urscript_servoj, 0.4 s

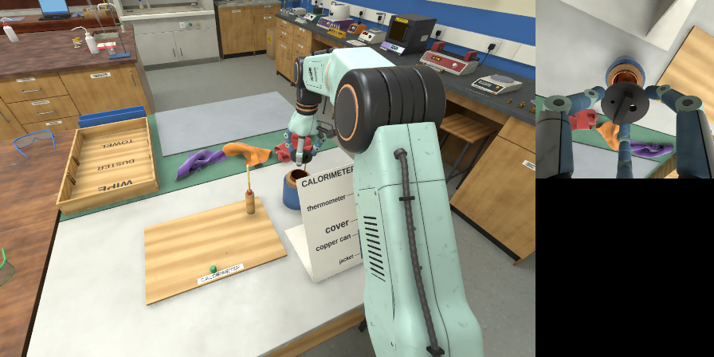R joints 17 36 68 1 72 -98, 580 -171 210, 0 0 -100, 15 99 0, 64, tips 0 -40 146, 35 20 146, -35 20 146. Torso joints 321. Base. Camera 45 177 679, 68 -29 -67, -40 -92 0
servoj([0.2892, 0.6315, 1.1881, 0.0175, 1.2540, -1.7165])
rq_move(140)
set_thumb([0.000, -0.040, 0.146])
set_index([0.035, 0.020, 0.146])
set_middle([-0.035, 0.020, 0.146])
set_torso([0.321])
set_base([0.000, 0.000, 0.0000])

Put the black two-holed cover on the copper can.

servoj([0.2905, 0.6384, 1.1925, 0.0172, 1.2427, -1.7170])
rq_move(167)
set_thumb([0.000, -0.029, 0.144])
set_index([0.020, 0.013, 0.142])
set_middle([-0.020, 0.012, 0.143])
set_base([0.000, 0.000, 0.0001])
